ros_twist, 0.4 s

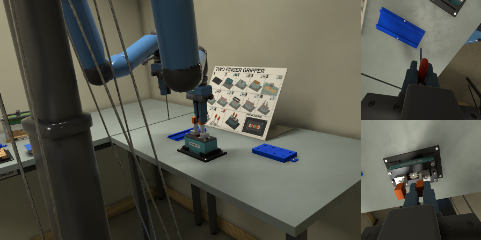R 396 1 937, 0 0 -100, -22 -98 0, 13. L 451 232 1013, 0 0 -100, -99 -13 0, 16. Base. Camera -410 -699 1238, 68 68 -27, 68 -72 -10

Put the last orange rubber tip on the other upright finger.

right_twist: {linear: {x: 0.000, y: 0.001, z: -0.018}, angular: {x: 0.00, y: 0.00, z: 0.00}}
right_gripper: {position: 0.000}
left_twist: {linear: {x: 0.000, y: 0.000, z: 0.000}, angular: {x: 0.00, y: 0.00, z: 0.00}}
left_gripper: {position: 0.009}
cmd_vel: {linear: {x: 0.000, y: 0.000}, angular: {z: 0.000}}
